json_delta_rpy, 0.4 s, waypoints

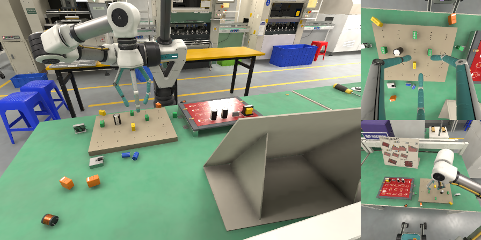R 547 -227 84, 1 1 -100, 49 87 1, 63, tips 0 -37 200, 33 19 199, -33 19 199. Base. Camera 1186 -256 398, -81 26 -53, 30 95 0

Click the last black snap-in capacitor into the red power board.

{"arm": {"position": {"x": -23.7, "y": -79.4, "z": -16.8}, "rotation": {"roll": -0.6, "pitch": 0.1, "yaw": -2.5}, "thumb": {"thumb_x": 0.0, "thumb_y": 0.5, "thumb_z": -0.4}, "index": {"index_x": -0.5, "index_y": -0.5, "index_z": -0.2}, "middle": {"middle_x": 0.6, "middle_y": 0.0, "middle_z": -0.4}}, "base": {"forward": -0.2, "left": 0.0, "turn_left": 0.0}}
